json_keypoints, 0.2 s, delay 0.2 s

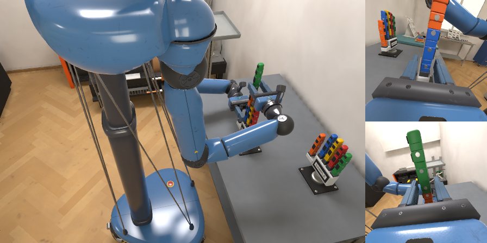R 436 18 1120, 0 100 0, 100 0 0, 41. L 435 23 936, 0 -100 0, -100 0 0, 42. Base. Camera -39 -733 1770, 15 68 -72, 98 -22 1
{"right": {"points": [435.9, -102.5, 1119.8, 405.2, 17.5, 1119.9, 466.4, 17.5, 1119.8]}, "left": {"points": [434.5, 142.5, 935.9, 403.8, 22.5, 935.6, 465.3, 22.5, 935.7]}, "base": [0.0, 0.0, 0.000]}

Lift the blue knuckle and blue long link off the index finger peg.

{"right": {"points": [435.3, -108.8, 1119.2, 404.4, 11.1, 1119.4, 465.9, 11.2, 1119.4]}, "left": {"points": [434.5, 142.5, 935.7, 407.3, 22.5, 935.5, 461.9, 22.6, 935.6]}, "base": [0.1, -0.1, 0.000]}
